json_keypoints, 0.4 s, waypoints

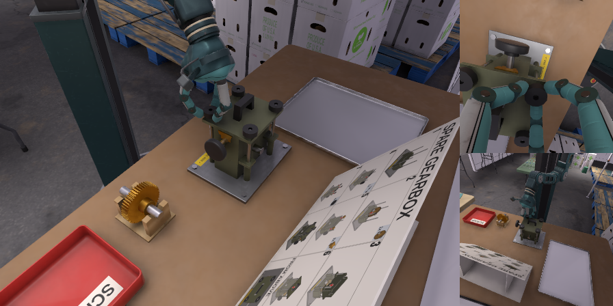R 187 -359 164, 0 0 -100, -46 89 0, 26, tips 0 -21 153, 18 11 152, -18 11 152. Base. Camera 120 -893 571, 14 69 -70, 98 -19 1
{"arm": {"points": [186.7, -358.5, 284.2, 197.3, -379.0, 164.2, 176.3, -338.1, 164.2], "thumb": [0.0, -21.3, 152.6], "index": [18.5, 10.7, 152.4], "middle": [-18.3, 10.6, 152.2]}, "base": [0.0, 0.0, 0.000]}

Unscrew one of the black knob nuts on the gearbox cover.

{"arm": {"points": [186.9, -358.1, 287.3, 194.6, -370.3, 167.3, 179.2, -345.8, 167.3], "thumb": [0.0, 4.8, 136.8], "index": [-12.4, -6.9, 129.6], "middle": [12.2, -7.7, 129.7]}}
